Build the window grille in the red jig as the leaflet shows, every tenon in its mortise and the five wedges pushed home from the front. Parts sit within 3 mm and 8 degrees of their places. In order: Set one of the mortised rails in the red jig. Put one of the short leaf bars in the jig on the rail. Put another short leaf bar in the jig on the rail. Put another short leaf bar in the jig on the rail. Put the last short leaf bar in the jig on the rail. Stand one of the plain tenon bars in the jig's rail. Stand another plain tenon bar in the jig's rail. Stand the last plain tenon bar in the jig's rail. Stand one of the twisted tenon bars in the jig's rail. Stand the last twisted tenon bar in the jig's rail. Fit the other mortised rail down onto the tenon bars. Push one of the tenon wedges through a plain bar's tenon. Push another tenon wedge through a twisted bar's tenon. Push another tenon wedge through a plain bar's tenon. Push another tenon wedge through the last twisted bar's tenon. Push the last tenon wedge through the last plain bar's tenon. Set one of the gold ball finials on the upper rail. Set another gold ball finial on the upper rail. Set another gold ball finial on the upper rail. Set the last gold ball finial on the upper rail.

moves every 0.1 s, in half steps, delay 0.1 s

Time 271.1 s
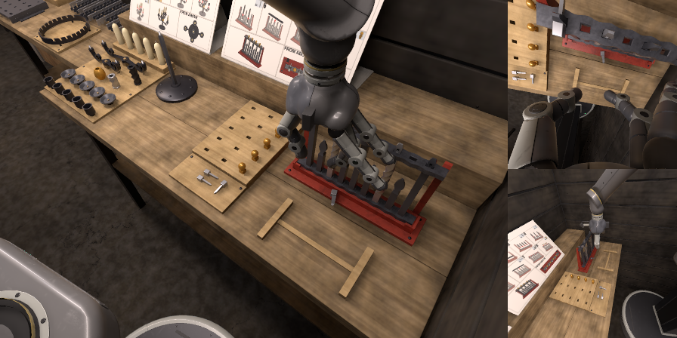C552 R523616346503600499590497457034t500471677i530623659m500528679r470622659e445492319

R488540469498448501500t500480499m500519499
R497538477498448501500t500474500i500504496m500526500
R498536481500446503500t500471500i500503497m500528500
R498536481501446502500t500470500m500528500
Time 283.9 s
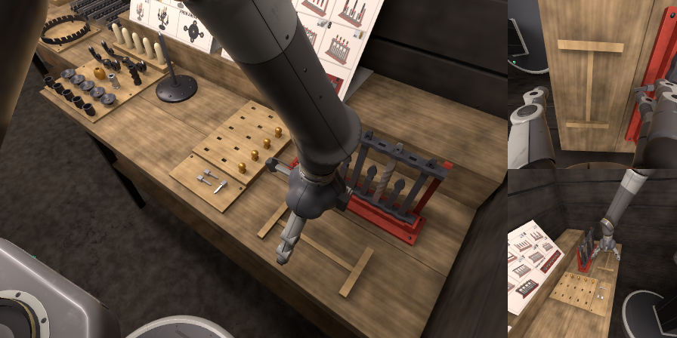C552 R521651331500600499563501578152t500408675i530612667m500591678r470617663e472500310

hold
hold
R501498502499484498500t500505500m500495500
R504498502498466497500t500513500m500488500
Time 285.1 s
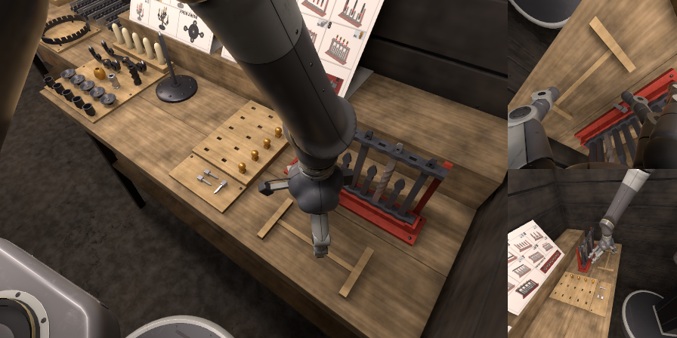C552 R524650333507600501489500599111t500428676i530625657m500562678r470625657e474499304

R509500511504448495500t500509500m500488500
R513502517505448494500t500509500m500488500
R522508526505448494500t500509500m500488500
R532510536505448491500t500509500m500488500
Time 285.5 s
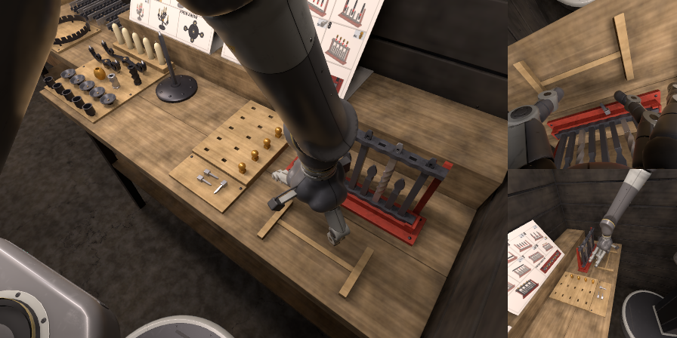C552 R527650336510599507450499587088t500437676i530625657m500549678r470625657e478499299

R536514540508450491500t500509500m500488500
R535514539511452491500t500509500m500488500
R532512531510458493500t500509500m500488500
R524508525508468494500t500511500m500487500
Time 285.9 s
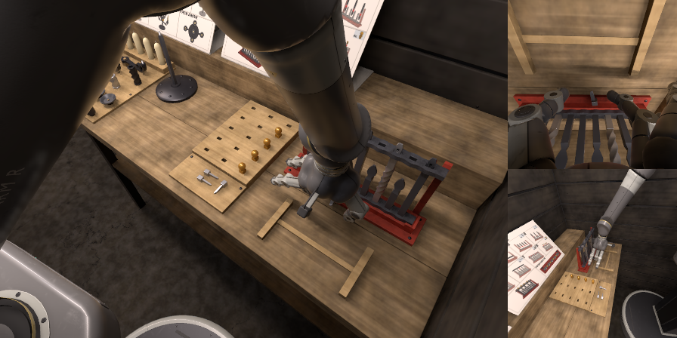C552 R534653345511598517421499562065t500447676i530625657m500535678r470625657e487504294

R515506516505480496500t500512500m500487500
R507504510503488498500t500512500m500493500
Rt500512500m500494500
Rt500513500m500496500
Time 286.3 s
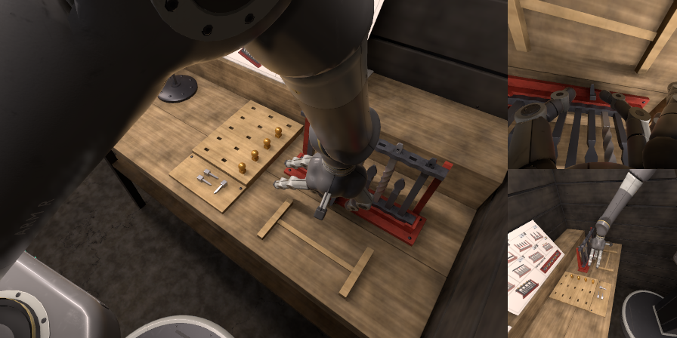C552 R537655348511597521413499550040t500459676i530625657m500522678r470625657e492508290

Rt500513500
Rt500514499
Rt500502499i500500501m500497499
Rt500502500m500500499
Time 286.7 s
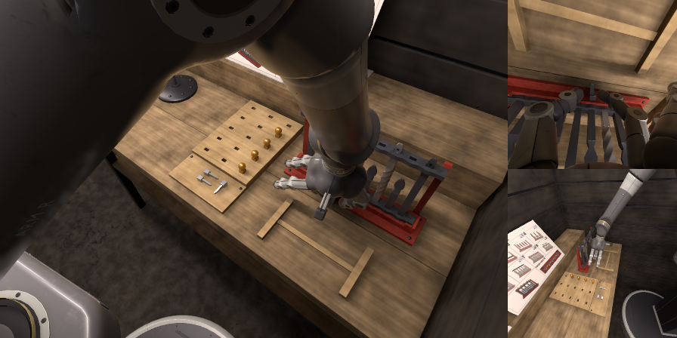C552 R537655348511597521413499550023t500473676i530625657m500519678r470625657e492508290

Rt500501499m500499499
Rt500506499i500497503m500495498r500498501
Rt500508498i500493506m500491497r500494505
Rt500507498i500493506m500491497r500490508
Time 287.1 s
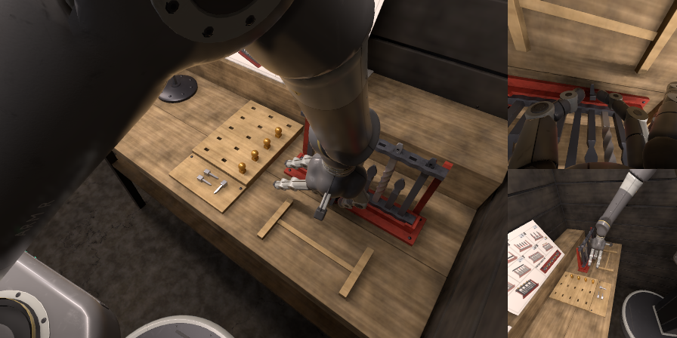C552 R537655348511597521413499550017t500475675i530624658m500516677r470623659e492508290

Rt500502501i500502498m500505502r500504496
Rr500506495
Rr500508493
Rr500504496
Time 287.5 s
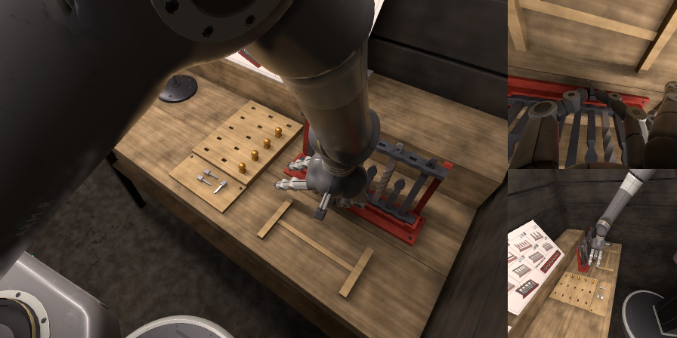C552 R537655348511597521413499550015t500479676i530623658m500517678r470618663e492508290

Rr500505496
R500506503498502501500r500509492
R500516507498508501500
R500522507498508501500r500505496
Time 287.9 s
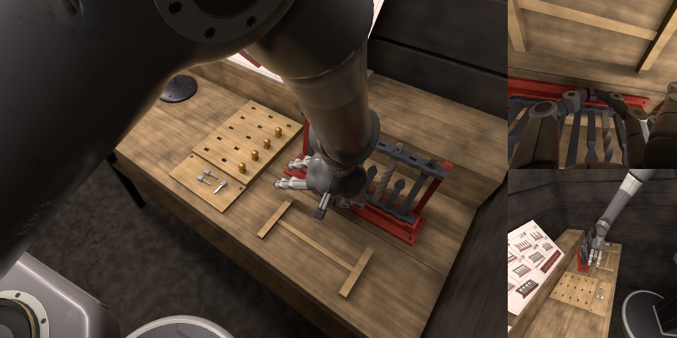C552 R537656348511597521414499551017t500479676i530624657m500519678r470621660e492508291

R499522506r500503497
R500520500500502500500
R500516500t500501500m500499500r500501499
R500510500t500505500m500495500
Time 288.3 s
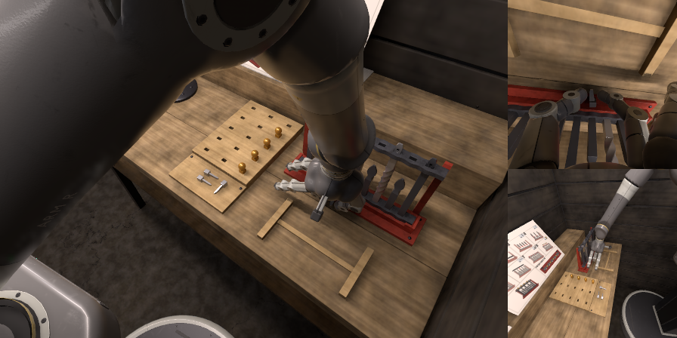C552 R537660349511597520416499554017t500479676i530624657m500519678r470624657e494512294

hold
R500502500t500505500m500495500
R498502501t500505500m500495500
Rt500505500m500495500
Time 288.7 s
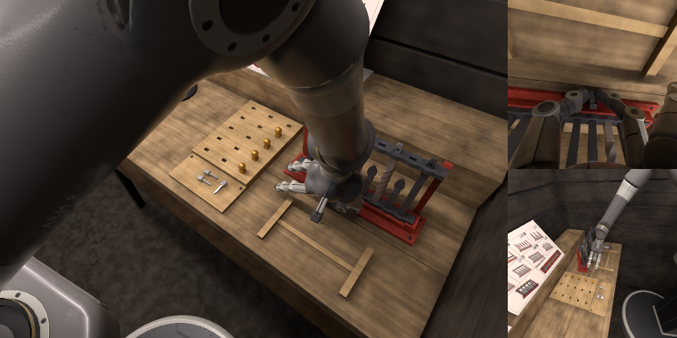C552 R537661349511597520416499554008t500483676i530624657m500514678r470625657e494512294

Rt500505500m500495500
Rt500503499i500499501m500496498r500499501
Rt500505497i500495505m500491495r500495504
Rt500507496i500493506m500488494r500493506
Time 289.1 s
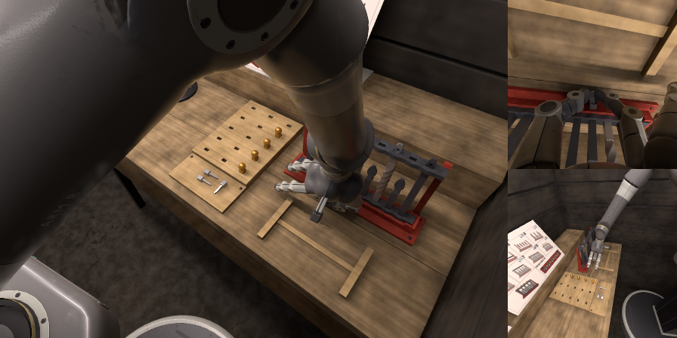C552 R537661349511597520416499554004t500485677i530624657m500512679r470625657e494512295

Ri500493506r500493506
Ri500492506m500490496r500492506
Rt500504499i500492506m500494498r500492506
Rt500503499i500493505m500495498r500492506
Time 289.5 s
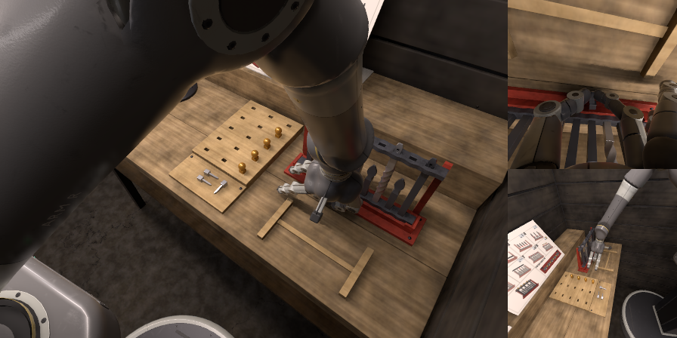C552 R537661349511597520416499554003t500486675i530615665m500512678r470616664e494512295

R499496498i500495504r500493505
R498490497t500504499i500497502m500494498r500496502
R497486492t500503499i500499500r500499500
R493482485i500504497
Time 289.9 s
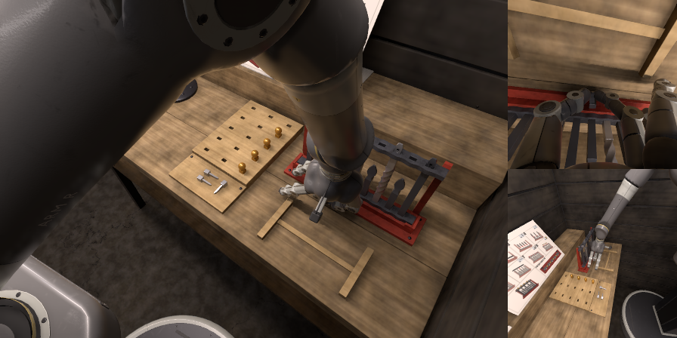C552 R537660349511597520416499554004t500485676i530609669m500512678r470608670e494512294

R496484475497500502500r500499500
R503488465490500507500
R514494459486500511500
R521498456480500513500e508510504
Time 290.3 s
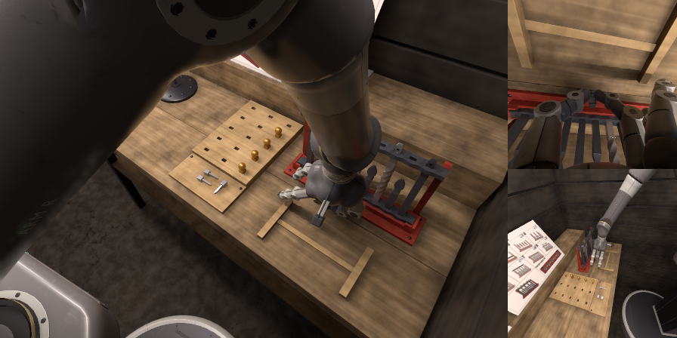C552 R537657342508598515416498554004t500485676i530612667m500512678r470607670e493509291

R522498453478500514500t500505498i500501499m500492497r500498501e509516511
R521498456478498514500i500499500m500491496r500495503
R518502461478500514500t500506498i500498501m500490496r500494504
R513508475480500513500t500507497i500499501m500489495r500494504
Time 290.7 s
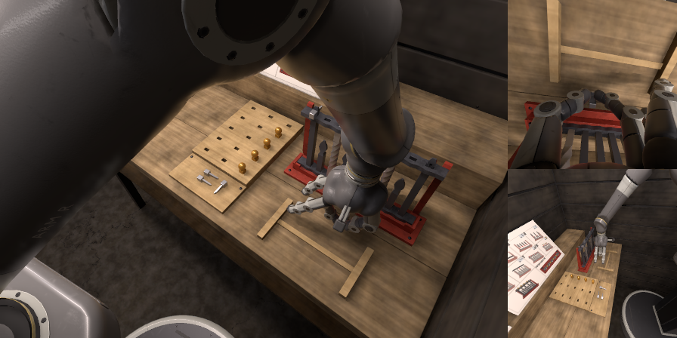C552 R541657332498600500416498554003t500485676i530609669m500512678r470604671e495512291

R507512487485500509500t500508497i500501499m500488495r500493504
R504510495489500506500
R500504497492500503500t500506498i500502499m500490496r500496502
Rt500504499i500504497m500493498r500499500
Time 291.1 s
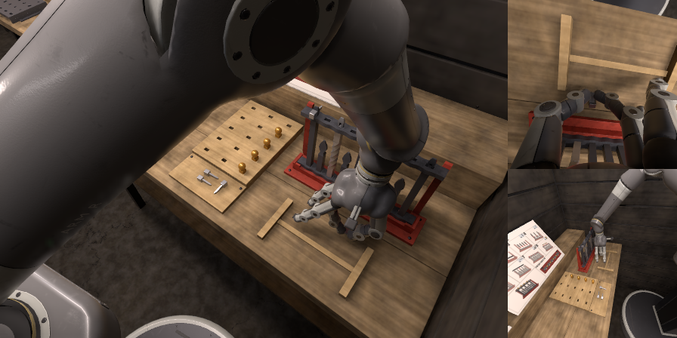C552 R543659329491599490416498554003t500486676i530604673m500512678r470597675e497517295

Rt500503499i500507495m500495498r500504498
R502500499i500508495r500507496
Ri500509494r500508496
Rr500507496
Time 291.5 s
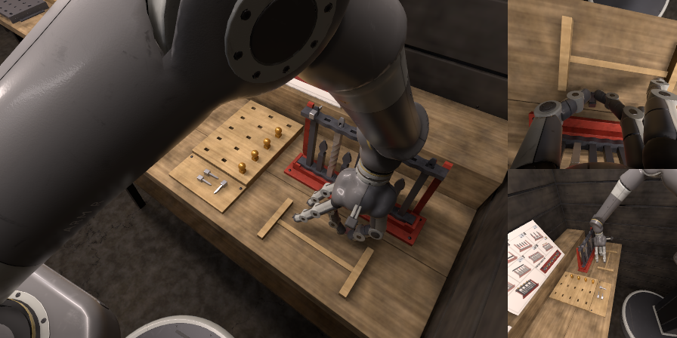C552 R543659329491599489416498554004t500485676i530607671m500512678r470601673e497518296

hold
R500504500
R500510500
R499512498
